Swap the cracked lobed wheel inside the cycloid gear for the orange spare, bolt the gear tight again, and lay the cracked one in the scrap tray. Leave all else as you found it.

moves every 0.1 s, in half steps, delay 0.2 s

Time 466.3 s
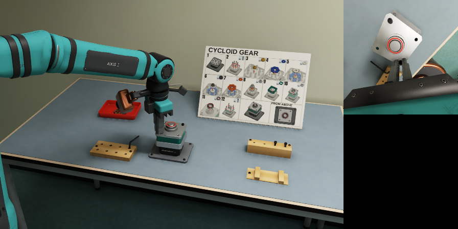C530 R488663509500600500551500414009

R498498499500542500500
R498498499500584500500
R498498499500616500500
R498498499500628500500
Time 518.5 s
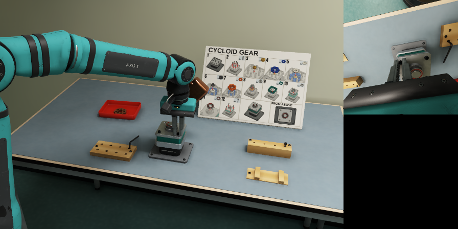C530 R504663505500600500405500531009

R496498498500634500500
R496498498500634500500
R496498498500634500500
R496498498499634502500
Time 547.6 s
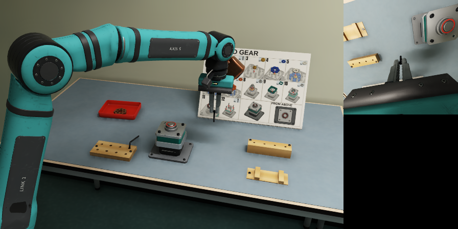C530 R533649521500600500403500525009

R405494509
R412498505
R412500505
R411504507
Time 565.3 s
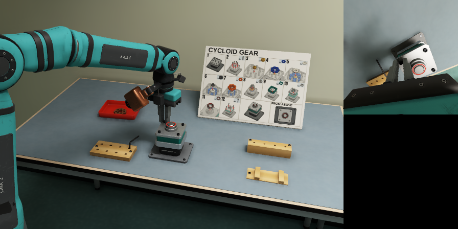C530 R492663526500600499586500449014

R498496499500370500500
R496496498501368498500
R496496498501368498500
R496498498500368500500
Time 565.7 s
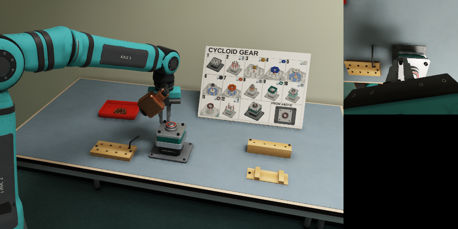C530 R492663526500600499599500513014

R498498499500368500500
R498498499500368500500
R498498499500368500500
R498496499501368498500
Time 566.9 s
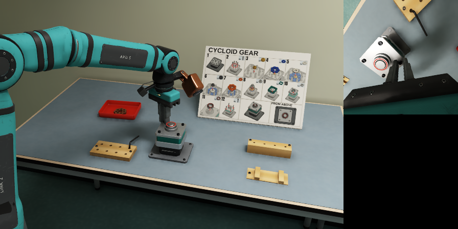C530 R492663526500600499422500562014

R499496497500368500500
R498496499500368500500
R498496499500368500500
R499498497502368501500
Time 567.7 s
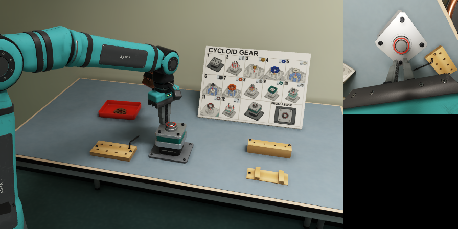C530 R492663526500600500437500422014

R498496499500368500500
R498496499500368500500
R498496499498374499500
R498498499498410499500
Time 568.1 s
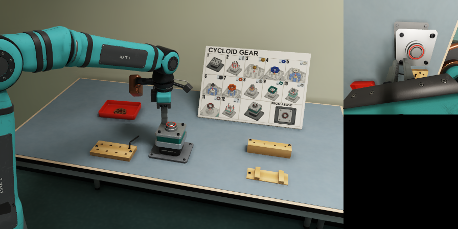C530 R492663526500600501510501400014

hold
hold
R496496498500498500486
hold
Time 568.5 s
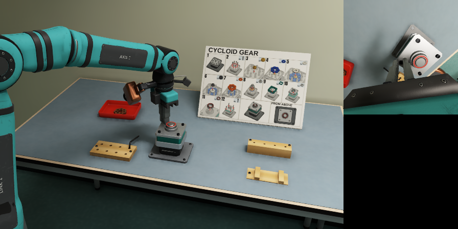C530 R492663526500600500556500417014

hold
hold
R496496498500506500500
R498496499500542500500
R498498499500584500500
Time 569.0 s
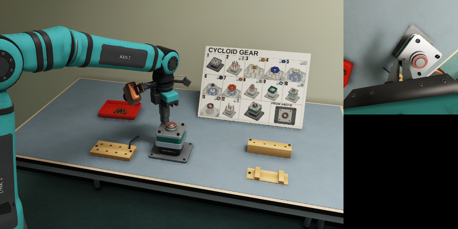C530 R492663526500600500556500417009

R498498499502616501500
R498498499502628501500
R498498499502632501500
R498498499502632501500
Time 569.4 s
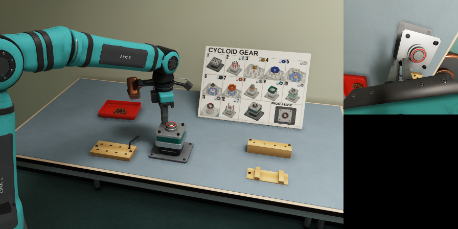C530 R492663526500600499511499401009

R497498501501632498500
R497496501501632498500
R497498501501632498500
R498498499503632499500
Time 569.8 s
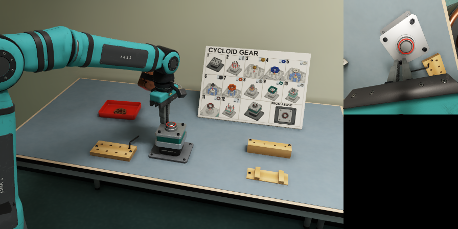C530 R492663526500600499438499421009

R498498499501632498500
R498498499501632498500
R498498499501632498500
R498496499501632498500
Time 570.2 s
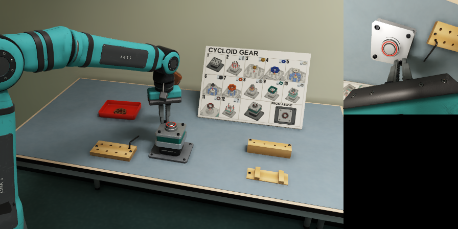C530 R492663526500600500401500488009

R497496501501632498500
R497498501500632500500
R497498501500632500500
R497498501500632500500
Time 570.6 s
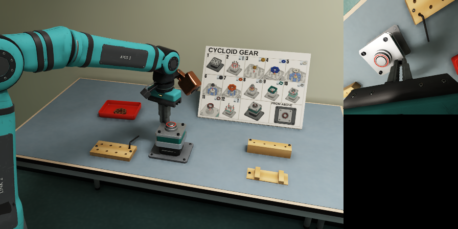C530 R492663526500600500421500561009

R498498499500632500500
R498498499500632500500
R498498499500632500500
R497498501500632500500
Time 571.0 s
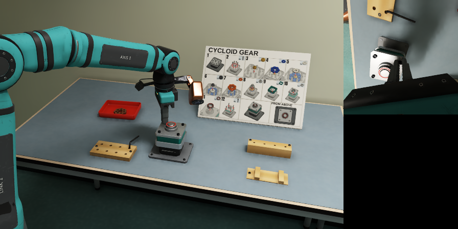C530 R492663526500600500487500599009

R497498501500632500500
R497498501500632500500
R498498499500632500500
R498498499500632500500
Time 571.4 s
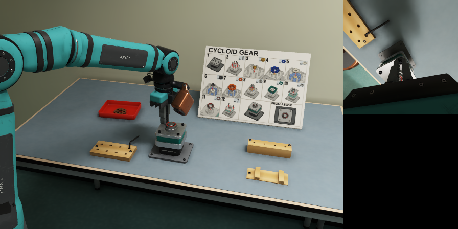C530 R492663526500600500560500580009

R497498501500632500500
R497498501500632500500
R497498501502632501500
R497498501502626501500
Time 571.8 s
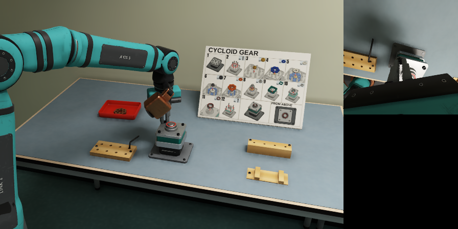C530 R492663526501600499599499514009

R497498501502590501500
hold
R497498501502516501500
hold
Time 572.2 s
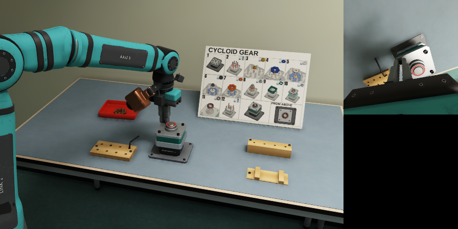C530 R492663526500600499587499451009

hold
hold
R497498501502498501514
R497498501502498501505
R498498499
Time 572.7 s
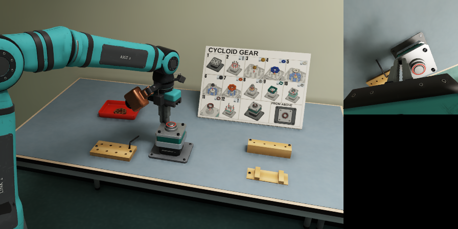C530 R492663526500600499585500448009

hold
R499496497500478500500
R499496497500440500500
R498498499501404498500
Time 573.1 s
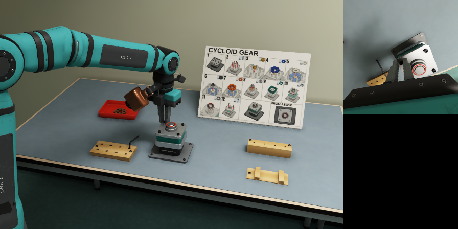C530 R492663526500600500586500448014

R496498498501384498500
R496498498501378498500
R498496499500378500500
R500496500500378500500
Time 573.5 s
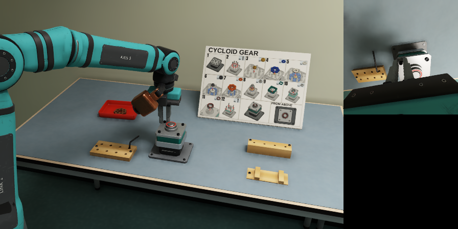C530 R492663526500600500600500491014

R498496499500376500500
R499496497501376498500
R497496497501376498500
R497498497501378498500
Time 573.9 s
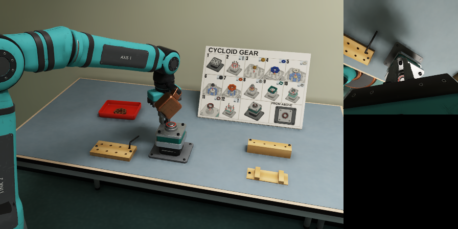C530 R492663526499600500581501559014

R496498498501378498500
R496498498501378498500
R496496498501376498500
R498496499500398500500
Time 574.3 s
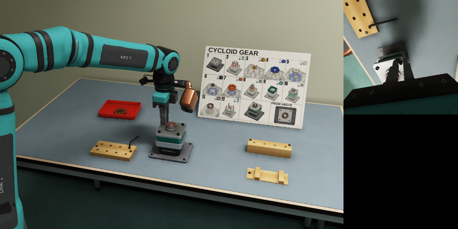C530 R492663526500600500521500598014

R498496499500436500500
R498498499
hold
hold
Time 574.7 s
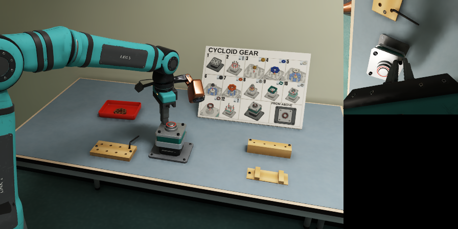C530 R492663526500600500461500592014

hold
R498496499500460500500
R498496499500420500500
R499496497500388500500
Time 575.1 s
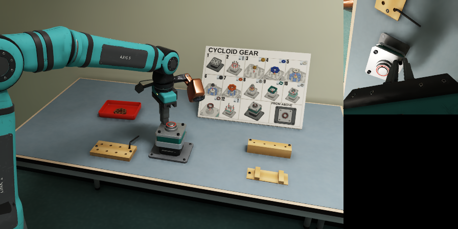C530 R492663526500600500458500591014

R499496497500378500500
R499496497502376501500
R498498499502376501500
R498498499502376501500
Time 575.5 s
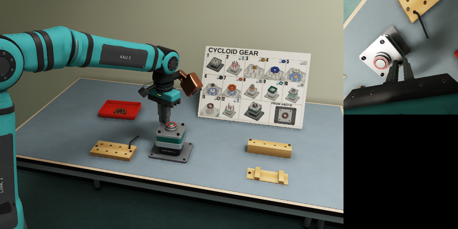C530 R492663526500600499417500556014

R498498499500376500500
R498496499500376500500
R498496499500376500500
R499496497502376501500
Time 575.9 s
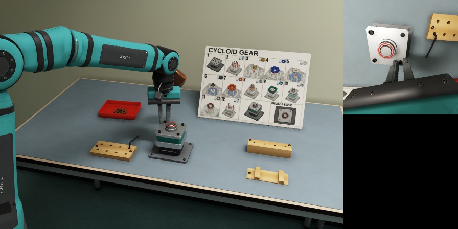C530 R492663526500600500401500486014

R499496497502376501500
R499496497500376500500
R498496499500376500500
R498498499500374500500
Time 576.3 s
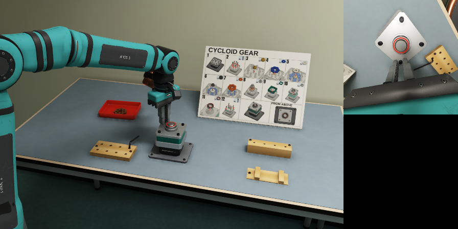C530 R492663526500600500436500423014

R498498499500374500500
R498498499500376500500
R498496499500382500500
R498496499498416499500
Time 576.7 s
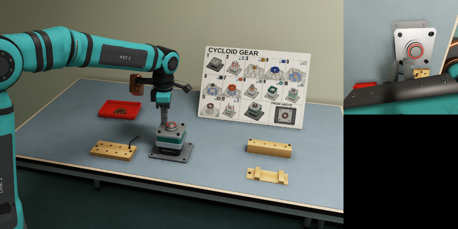C530 R492663526500600500504500400014

hold
hold
R496498498500498500486
hold
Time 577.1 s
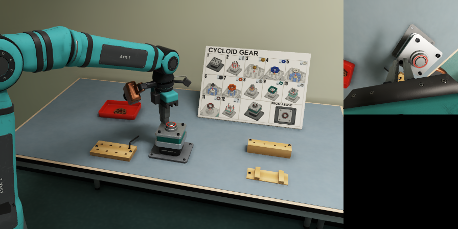C530 R492663526500600500555500417014

hold
hold
R498498499500508500500
R498498499500544500500
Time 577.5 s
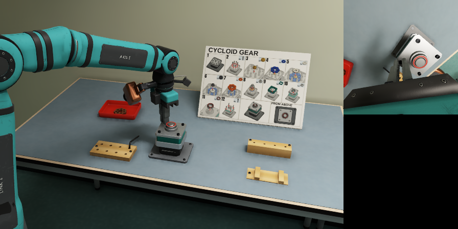C530 R492663526500600500556500417009

R498498499500584500500
R496498498502616501500
R496498498502628501500
R496498498502632501500
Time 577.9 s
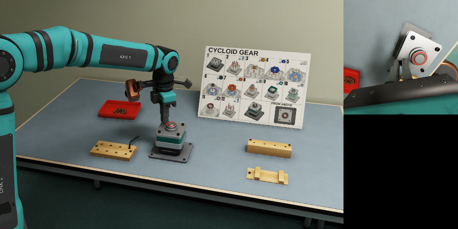C530 R492663526500600499529499404009

R497498501502632501500
R496498500500632500500
R496496500500632500500
R496496498501632498500
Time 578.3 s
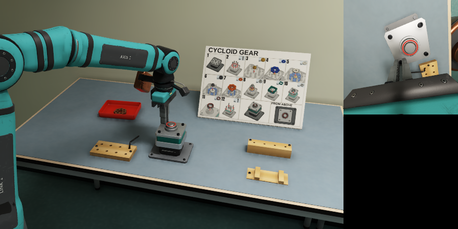C530 R492663526500600500454500411009

R496496498501632498500
R496498498501632498500
R498498499501632498500
R498498499501632498500
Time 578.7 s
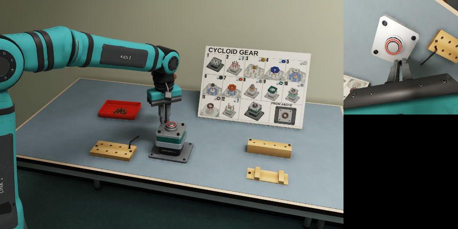C530 R492663526500600500405500469009

R498498499501632498500
R496498498500632500500
R496498498500632500500
R496498500500632500500
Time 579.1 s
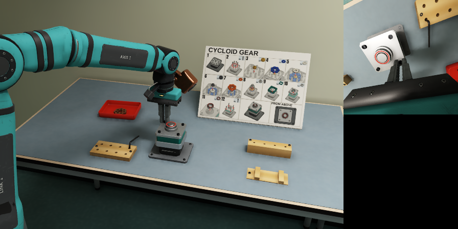C530 R492663526500600500411500545009

R496498500500632500500
R496498500500632500500
R496498500500632500500
R496498500500632500500
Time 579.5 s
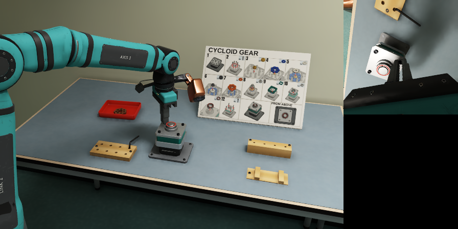C530 R492663526500600500468500595009

R496498500500632500500
R496498500500632500500
R496498498500632500500
R496498500502632501500
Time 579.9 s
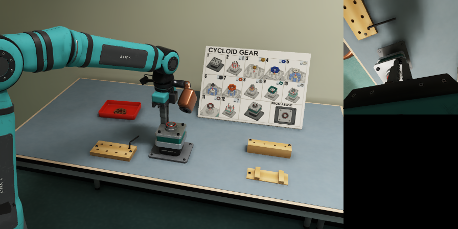C530 R492663526501600500544500590009

R496498500502632501500
R496498500501632503500
R496498500501632503500
R496498500501632503500
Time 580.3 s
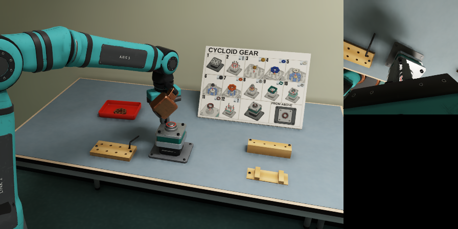C530 R492663526501600500594499533009

R496498500502626501500
R497498501502588501500
R497498501502548501500
hold
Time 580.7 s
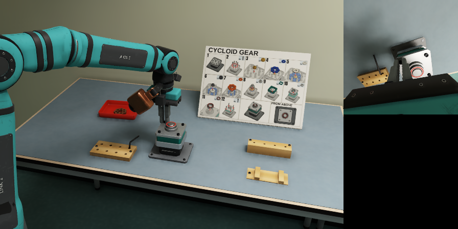C530 R492663526501600499591499459009

hold
hold
hold
R496498500502498501514
R496498500502498501505
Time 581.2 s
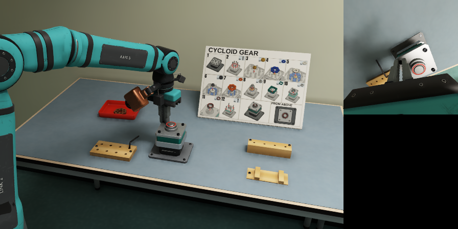C530 R492663526500600499585499448009

R498498499
hold
hold
hold
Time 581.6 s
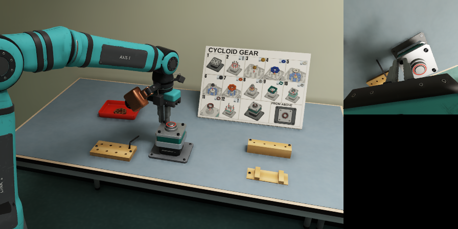C530 R492663526500600500585500448014

hold
R496498498500456500500
R496496498500414500500
R498496499500380500500
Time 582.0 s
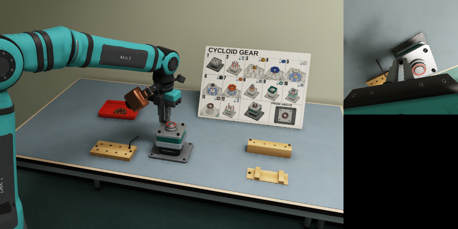C530 R492663526500600500586500449014

R499496497500370500500
R498496499500368500500
R498496499501368498500
R498496499501368498500
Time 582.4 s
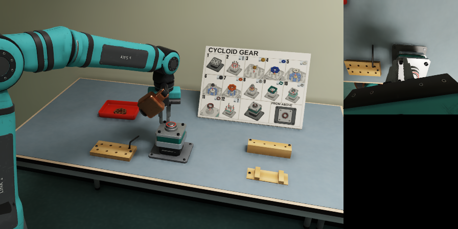C530 R492663526499600500599501513014

R499498497501368498500
R498498499501368498500
R498498499501368498500
R498496499501368498500
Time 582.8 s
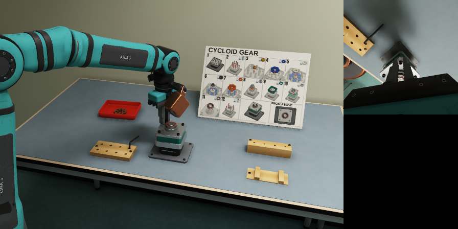C530 R492663526500600500561500579014

R498496499500368500500
R499496497500368500500
R497498497500368500500
R497498497501368498500
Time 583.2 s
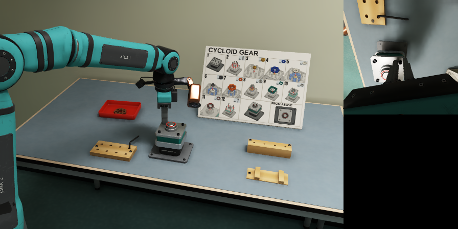C530 R492663526500600500488500599014

R496498498503368499500
R498496499502368501500
R498496499500368500500
R498496499500368500500
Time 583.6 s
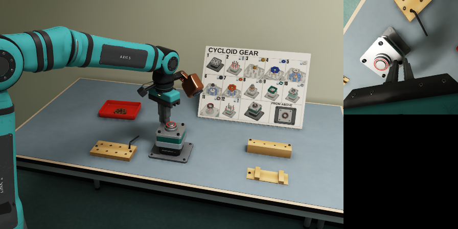C530 R492663526500600500421500562014

R496496498500368500500
R498496499502368501500
R499496497502368501500
R499496497500368500500
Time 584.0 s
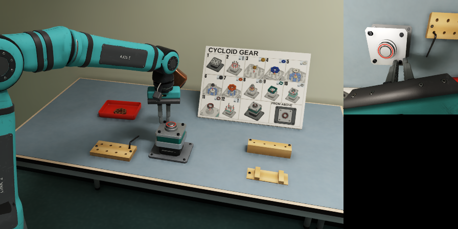C530 R492663526500600500401500489014

R499498497500368500500
R498498499500368500500
R498498499500368500500
R498496499500368500500
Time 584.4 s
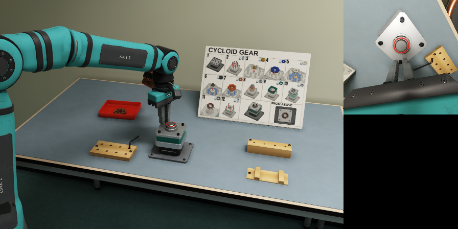C530 R492663526500600500437500422014

R498496499500368500500
R500496500499368502500
R501498498499374502500
R499498497500410500500
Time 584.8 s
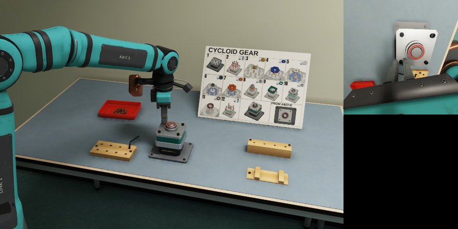C530 R492663526500600500510500401014

hold
hold
R498498499498498499486
hold
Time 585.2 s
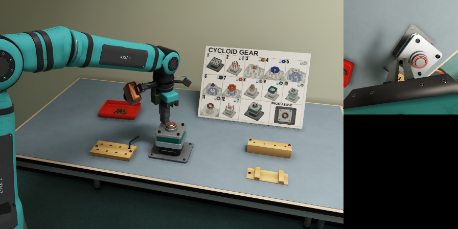C530 R492663526500600501556501417014

hold
R498498499500500500500
R498498499500506500500
R498498499500544500500
R498498499500586500500
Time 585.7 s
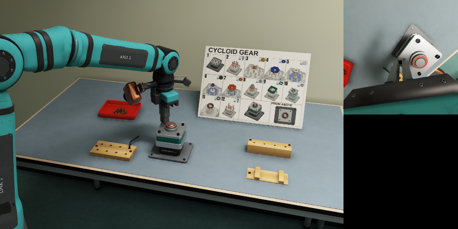C530 R492663526500600500556500417009

R498498499501616498500
R498498499501628498500
R498498499501630498500
R498498499503632499500
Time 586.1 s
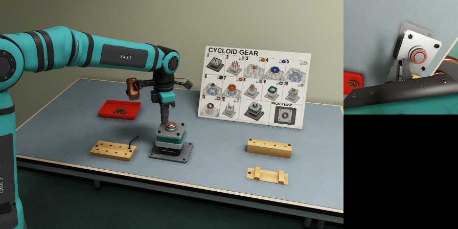C530 R492663526500600499520499402009

R498498499503632499500
R498498499503632499500
R498498499501632498500
R498498499501632498500
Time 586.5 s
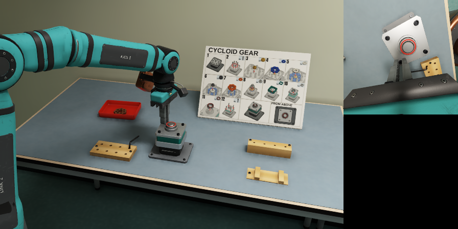C530 R492663526500600500446499416009

R498498499501632498500
R498498499501632498500
R498498499501632498500
R498498499500632500500
